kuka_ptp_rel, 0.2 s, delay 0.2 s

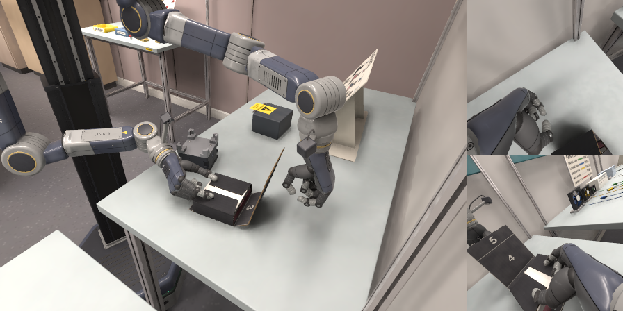R joints -50 15 -19 74 -66 -59 155, 450 191 51, 60 70 -39, 77 -64 4, 34, tips 17 13 124, 15 81 126, 6 44 74, -10 40 66, -21 39 60. L joints 30 79 -76 37 68 -84 37, 626 305 94, -43 -26 -86, -74 -44 50, 3, tips 18 -34 107, 18 -60 108, 6 -43 74, -10 -41 65, -21 -38 59. Torso joints 613. Base. Camera 904 -73 527, -65 48 -58, 58 82 3

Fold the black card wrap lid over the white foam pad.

R: PTP_REL {A1 0.01, A2 0.00, A3 0.02, A4 0.09, A5 0.06, A6 -0.01, A7 -0.11}
R: GRIP(33.1)
R: SET_index({index_x -1.0, index_y 0.9, index_z -1.1})
L: PTP_REL {A1 2.27, A2 -2.30, A3 -2.91, A4 4.59, A5 1.21, A6 0.95, A7 2.73}
L: GRIP(2.6)
